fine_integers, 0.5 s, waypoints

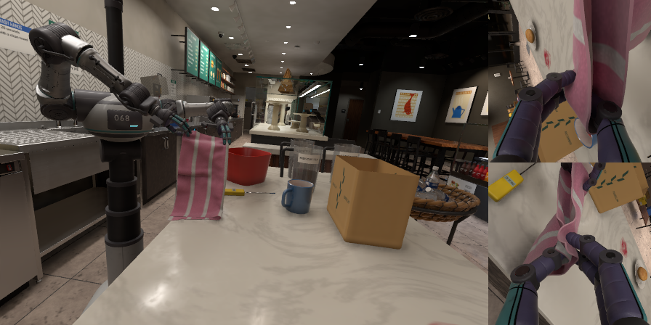R 379 114 1100, 46 71 -53, 69 8 72, 0, tips 0 -6 97, 8 2 98, -8 1 98. L 428 224 1076, 81 -27 -52, -49 17 -85, 0, tips 0 2 98, 8 0 97, -8 -1 97. Camera 1007 -164 1176, -76 61 -22, 61 79 8
37869,11427,109977,14831,23074,15152,0,0,-555,9695,760,211,9753,-760,131,9842,42809,22397,107612,-13550,18975,-10579,0,0,217,9756,760,-38,9710,-760,-142,9688

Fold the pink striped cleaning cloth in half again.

37342,11671,117439,15745,23341,15329,0,0,1345,8552,760,-1297,8926,-760,-1525,8886,42070,22691,115073,-13420,18779,-10800,0,0,-1811,8425,760,1414,8878,-760,1206,8903
